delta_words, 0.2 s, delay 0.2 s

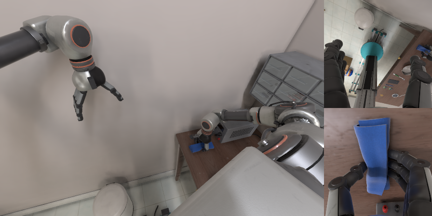R 256 787 487, 0 100 0, -25 0 97, 40, tips 0 -30 145, 23 27 147, 0 28 147, -23 27 147. L -225 332 374, 0 100 0, 83 0 56, 126, tips 0 76 145, 23 -74 147, 0 -74 147, -23 -74 147. Base. Head -34 43. Camera 1067, 0 68 73, 100 0 0

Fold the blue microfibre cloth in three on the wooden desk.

R down 1 tipaway 0 close 22t500515497i500489499m500489499r500490499 L right 0
